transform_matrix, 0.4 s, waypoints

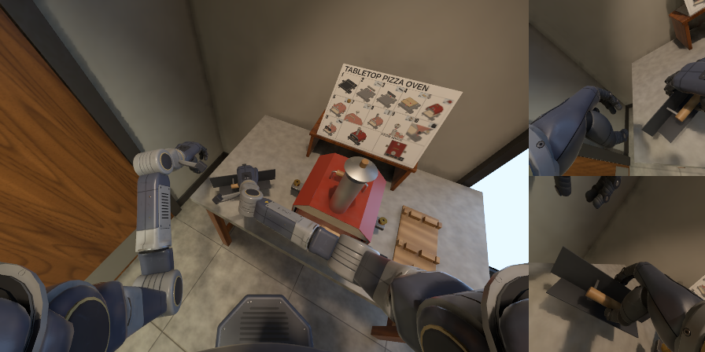R 582 84 152, 40 6 -92, 91 14 40, 45, tips 15 15 124, 24 74 126, 7 74 125, -10 42 56, -22 42 51. L 578 232 260, 21 -4 -98, -96 17 -21, 39, tips 15 -20 124, 24 -74 125, 6 -74 125, -10 -41 66, -21 -39 59. Base. Head 0 53. Camera 109 1 822, 59 0 -80, 0 -100 0
right matrix: -0.149 0.906 0.396 0.582 0.989 0.137 0.058 0.084 -0.002 0.400 -0.916 0.152; gripper: 0.045; thumb: 0.015 0.015 0.124; index: 0.024 0.074 0.126; middle: 0.007 0.074 0.125; ring: -0.010 0.042 0.056; little: -0.022 0.042 0.051
left matrix: -0.174 -0.963 0.205 0.578 -0.985 0.170 -0.038 0.232 0.002 -0.209 -0.978 0.260; gripper: 0.039; thumb: 0.015 -0.020 0.124; index: 0.024 -0.074 0.125; middle: 0.006 -0.074 0.125; ring: -0.010 -0.041 0.066; little: -0.021 -0.039 0.059
base: 0.000 0.000 0.000
head: 0.001 0.932

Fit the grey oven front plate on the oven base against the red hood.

right matrix: -0.148 0.906 0.397 0.581 0.989 0.137 0.058 0.084 -0.001 0.401 -0.916 0.163; gripper: 0.030; thumb: 0.015 0.031 0.122; index: 0.023 0.067 0.124; middle: 0.006 0.067 0.123; little: -0.021 0.042 0.051
left matrix: -0.174 -0.963 0.206 0.578 -0.985 0.170 -0.037 0.232 0.001 -0.209 -0.978 0.270; thumb: 0.016 -0.020 0.124; middle: 0.006 -0.073 0.125
head: 0.003 0.931
